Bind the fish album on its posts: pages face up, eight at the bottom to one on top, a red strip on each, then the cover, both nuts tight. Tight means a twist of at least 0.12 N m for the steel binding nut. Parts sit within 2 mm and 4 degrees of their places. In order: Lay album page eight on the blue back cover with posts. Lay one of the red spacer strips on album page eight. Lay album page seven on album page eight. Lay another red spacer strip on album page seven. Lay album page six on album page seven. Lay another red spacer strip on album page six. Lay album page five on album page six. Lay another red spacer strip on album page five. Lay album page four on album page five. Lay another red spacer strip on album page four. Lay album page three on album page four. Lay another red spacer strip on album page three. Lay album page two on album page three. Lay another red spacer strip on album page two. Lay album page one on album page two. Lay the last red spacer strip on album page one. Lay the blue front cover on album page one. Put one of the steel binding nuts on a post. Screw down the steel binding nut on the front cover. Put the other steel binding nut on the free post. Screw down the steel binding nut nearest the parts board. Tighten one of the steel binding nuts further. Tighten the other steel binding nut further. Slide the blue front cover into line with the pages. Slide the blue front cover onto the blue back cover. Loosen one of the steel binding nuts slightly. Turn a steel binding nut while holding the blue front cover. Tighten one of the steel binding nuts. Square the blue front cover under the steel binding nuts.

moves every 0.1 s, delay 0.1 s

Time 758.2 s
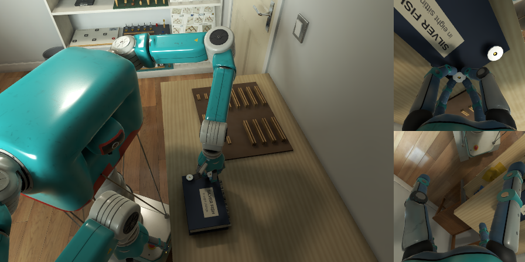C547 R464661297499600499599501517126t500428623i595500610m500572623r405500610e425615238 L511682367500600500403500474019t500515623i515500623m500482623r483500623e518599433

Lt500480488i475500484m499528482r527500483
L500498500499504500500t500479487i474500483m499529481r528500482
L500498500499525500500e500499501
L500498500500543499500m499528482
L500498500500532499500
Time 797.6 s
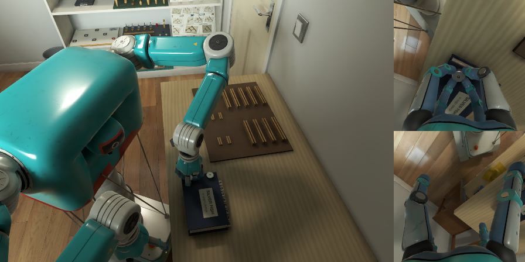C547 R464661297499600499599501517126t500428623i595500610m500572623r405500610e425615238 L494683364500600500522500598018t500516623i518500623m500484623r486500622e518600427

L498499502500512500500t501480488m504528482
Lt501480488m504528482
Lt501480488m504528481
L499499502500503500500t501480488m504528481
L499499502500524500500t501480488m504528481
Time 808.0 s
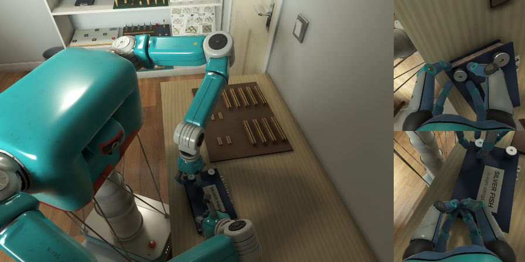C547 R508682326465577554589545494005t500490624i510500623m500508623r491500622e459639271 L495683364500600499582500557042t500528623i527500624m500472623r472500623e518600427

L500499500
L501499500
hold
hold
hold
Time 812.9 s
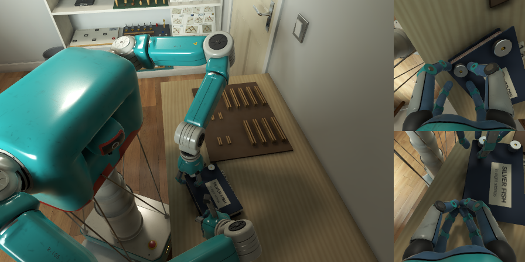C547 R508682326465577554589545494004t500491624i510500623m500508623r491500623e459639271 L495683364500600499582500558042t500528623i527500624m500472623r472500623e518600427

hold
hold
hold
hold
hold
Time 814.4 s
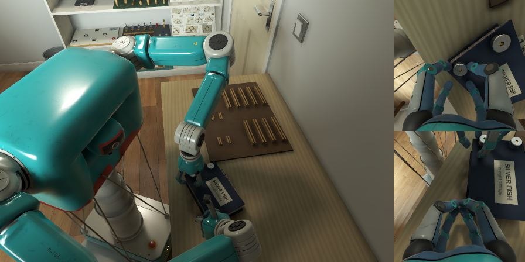C547 R508682326465577553589545494005t500491624i509500623m500509623r491500623e459639271 L495683364500600499582500557042t500528623i528500624m500472623r472500623e518600427

hold
hold
hold
L499499500
hold
hold
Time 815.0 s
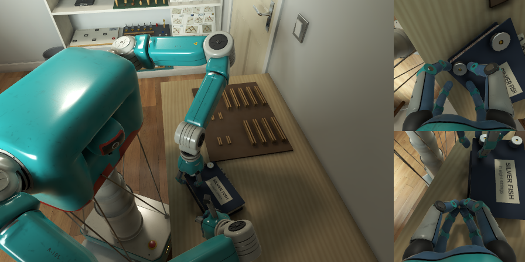C547 R508682326465577554589545494005t500491624i509500623m500509624r491500623e459639272 L495683364500600499582500558042t500528623i528500624m500472623r472500623e518600427

hold
R496494498 L499498500
R491490495 L499497501
R488486489 L500497503
R486481485 L501498506
R483475480 L502499509
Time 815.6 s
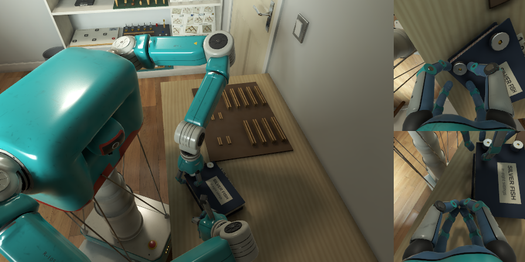C547 R505679324465577554589545494005t500491624i509500623m500509624r491500623e457638267 L495682365500600499582500557042t500528623i528500624m500472623r472500623e518599428

R481473477 L502499510
R484477481 L501499507
R489484488 L500499503501500500500
R494492494
R497497498
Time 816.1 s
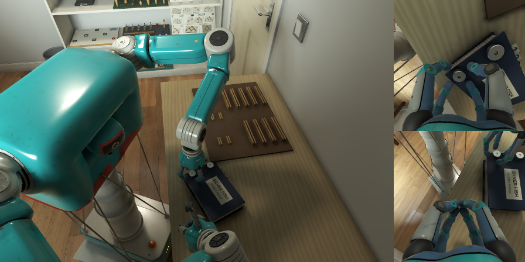C547 R496667314465577554589545494005t500491624i509500623m500509624r491500623e449634257 L496683368500600500582500557042t500528623i528500624m500472623r472500623e518599431

hold
hold
Lt500496500i495500500m500504500r504500500
Lt500495500i494500500
L499499501t500495500m500505500r504500500
Lt500498499i496500498m500503499
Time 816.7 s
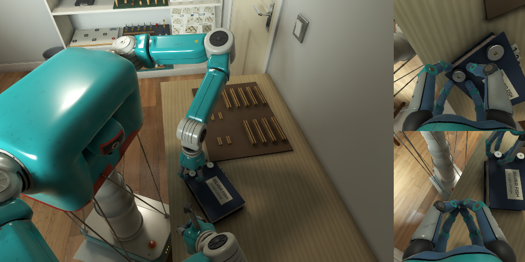C547 R496667313464577554589545494005t500491624i509500623m500509624r491500623e449634256 L496683368500600500582500557037t500525623i525500624m500475623r475500623e518599431

Lt500492497i487500495m500512496r512500496
Lt500498499i496500499m500503499r503500499
Lt500493497i490500496m500510496r510500496
Lt500503502i505500502m500497502r497500502
Lt500500502i500500502m500499502r500500502
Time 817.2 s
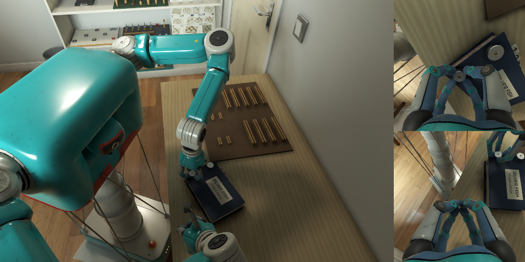C547 R496667313464577554589545494005t500491624i509500623m500509624r491500623e449634256 L496682368500600500582500558023t500519621i517500621m500482621r482500621e518599431

Lt500500503m500499503r500500503
Lt500496501i497500501m500503501r503500501
Lt500495500i495500500m500505500r505500500
Lt500494500i495500500m500506500r506500500
Lt500494499i494500499r507500499
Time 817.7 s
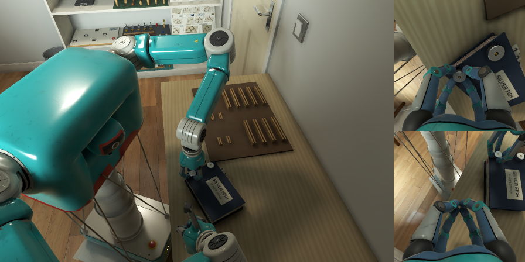C547 R496667313464577554589545494005t500491624i509500623m500509624r491500623e449634256 L496682368500600500582500558022t500517624i517500623m500482624r482500624e518599431

Lt500493499i493500499m500507499r507500499
Lt500493499i493500499m500508499r509500499
Lt500494499i494500499m500505498r504500498
Lt500494500i494500500
Lt500495500i495500500
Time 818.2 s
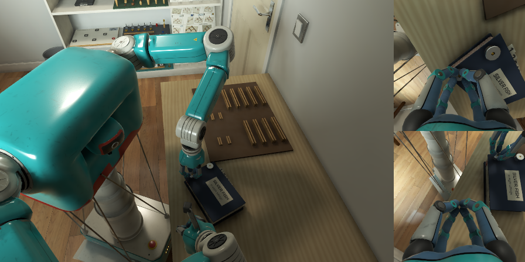C547 R496667313465577554589545494005t500491624i509500623m500509624r491500623e449634256 L496681368500600499582500557011t500509623i510500623m500484624r485500625e518598432

Lt500500499i494500499m500502499r502500499
Lt500495497i492500496m500508497r508500497
Lt500488492i481500488m500520490r520500490
Lt500480488i473500480m500529482r529500482
Lt500482488i473500479m500527482r527500482
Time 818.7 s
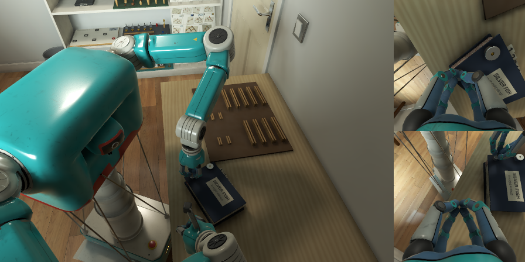C547 R496667313464577554589545494005t500491624i509500623m500509624r491500623e449634256 L497680368501600499582500557000t500503621i505500622m500491620r491500620e518598432

Lm500519486r520500487
Lt500505505i497500501m500498504r496500505
hold
Lm500495503r496500505
Lr502500502
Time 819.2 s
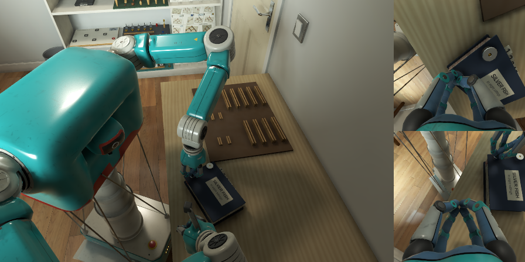C547 R496667314464577553589545494005t500491624i509500623m500509624r491500623e449634256 L497680368501600500582500558000t500493617i503500622m500484622r490500622e518598432

Lr504500501
Lr506500500
Lr508500499
Lt500496498i490500495m500506498r509500495
L496510506t500486493i479500487m500516492r520500487
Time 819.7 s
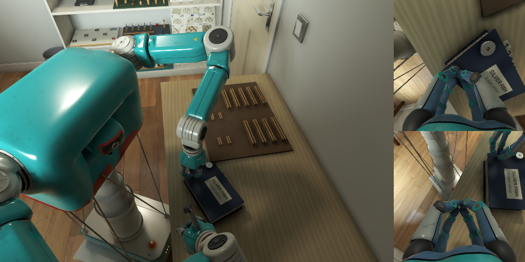C547 R496667313464577554589545494006t500491624i509500623m500510624r491500623e449634256 L497680367501600499582500557008t500504623i510500626m500483623r489500626e518598432

R500498501 Lt500481487i469500477m500525484r529500477
Lt500480486i464500473m500522485r533500475
Li470500476m500518488r527500479
Lt500492493i474500479r523500483
Lt500496497r519500487
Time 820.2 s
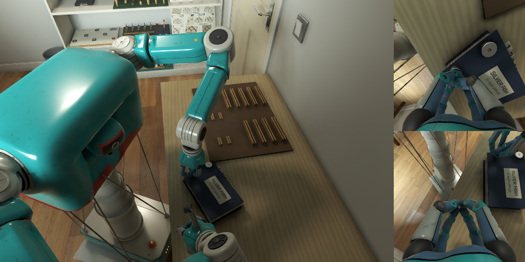C547 R496667313464577554589545494006t500491624i509500623m500509624r491500623e449634256 L496681368500600500582500557000t500489614i503500622m500487619r499500618e518598432

hold
Lt500496497m500524486
hold
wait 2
Lm500524487
hold
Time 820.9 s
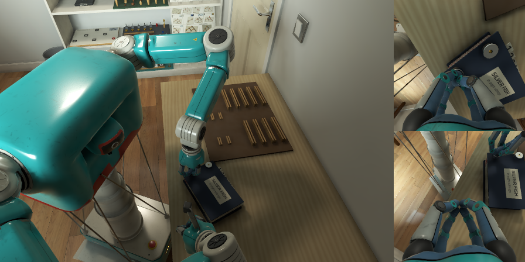C547 R496667313465577554589545494006t500491624i509500623m500510624r491500623e449634256 L496680368500600500582500557000t500490613i503500623m500483620r499500619e518598432

L498510504501500501500t500498500i469500474m500530483r522500483
L498509505t500499500i468500474m500532481
L498505504r522500484
L498502504
L499497502i474500478m500525484r519500486
